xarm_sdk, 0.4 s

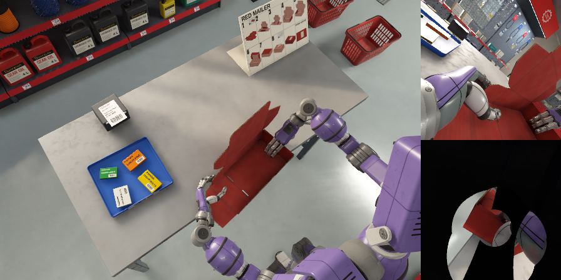R 499 -141 31, -2 14 -99, -15 98 14, 96, tips 15 -13 123, 21 104 125, 4 106 126, -12 107 122. L 513 186 49, 14 -97 -18, -99 -15 0, 52, tips 15 -14 124, 21 -80 126, 4 -81 125, -12 -81 122. Base. Camera 266 486 1235, 32 -29 -90, -58 -81 6
right.set_servo_cartesian([499.4, -141.2, 31.2, 172.1, 0.0, -171.1])
right.set_gripper_position(850)
right.move_thumb(14.9, -12.9, 122.8)
right.move_index(21.2, 104.3, 124.7)
right.move_middle(3.6, 106.2, 125.7)
right.move_ring(-12.4, 107.1, 121.9)
left.set_servo_cartesian([512.9, 186.4, 48.8, -179.0, -79.7, -82.6])
left.set_gripper_position(457)
left.move_thumb(15.3, -13.8, 124.2)
left.move_index(20.7, -80.3, 125.7)
left.move_middle(3.9, -80.5, 125.2)
left.move_ring(-12.4, -80.8, 121.9)
base.move(0.0, 0.0, 0.0)

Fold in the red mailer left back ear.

right.set_servo_cartesian([500.1, -139.2, 30.7, 172.4, -0.1, -171.1])
right.move_thumb(15.0, -12.7, 122.6)
right.move_index(21.1, 106.0, 124.8)
right.move_middle(3.6, 106.4, 125.6)
right.move_ring(-12.4, 106.5, 121.9)
left.set_gripper_position(459)
left.move_thumb(15.4, -13.6, 124.2)
left.move_index(21.2, -79.8, 125.7)
left.move_middle(3.8, -80.0, 125.1)
left.move_ring(-12.4, -80.6, 121.9)
base.move(-0.2, -0.1, 0.0)
